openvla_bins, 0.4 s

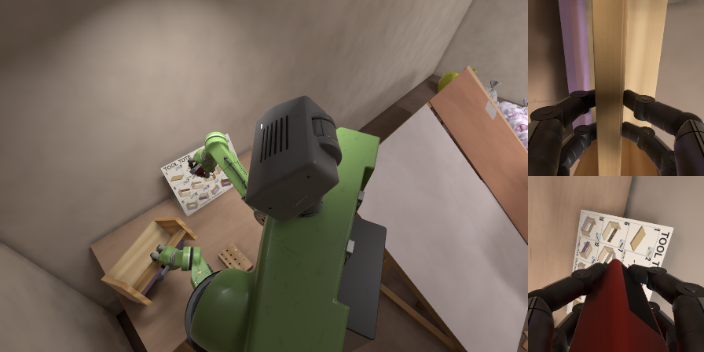R -281 -32 1080, -46 30 84, -72 -68 -15, 18, tips 21 -16 144, 18 18 146, -18 16 145, -18 -16 145. L -428 336 1019, -71 21 67, -58 -72 -38, 10, tips 18 11 144, 18 -16 147, -18 -15 147, -18 11 144. Base. Camera 1158, 3 -68 -74

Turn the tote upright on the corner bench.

128 128 128 128 128 128 7 128 128 128 128 128 128 128 128 128 128 128 128 152 147 132 145 100 154 0 128 128 128 128 128 128 128 128 128 128 128 128 128 128 128
